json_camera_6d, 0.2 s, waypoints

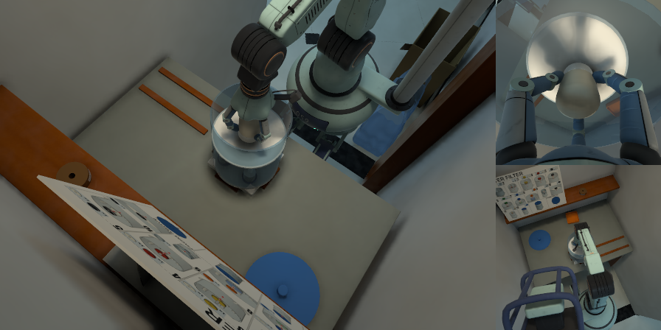R 6 -94 832, -5 42 91, -43 81 -40, 48, tips 0 -32 146, 27 16 146, -28 17 146. Base. Camera 916, 6 -41 -91
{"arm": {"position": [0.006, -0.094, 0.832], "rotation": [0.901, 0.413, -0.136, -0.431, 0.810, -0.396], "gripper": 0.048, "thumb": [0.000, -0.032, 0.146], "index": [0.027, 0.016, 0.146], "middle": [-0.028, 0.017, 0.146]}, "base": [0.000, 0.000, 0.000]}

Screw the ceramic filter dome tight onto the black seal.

{"arm": {"position": [0.006, -0.094, 0.831], "rotation": [0.598, 0.741, -0.304, -0.799, 0.527, -0.290], "gripper": 0.034, "thumb": [0.000, -0.006, 0.134], "index": [-0.005, -0.003, 0.127], "middle": [0.004, -0.002, 0.128]}, "base": [0.000, 0.000, 0.000]}
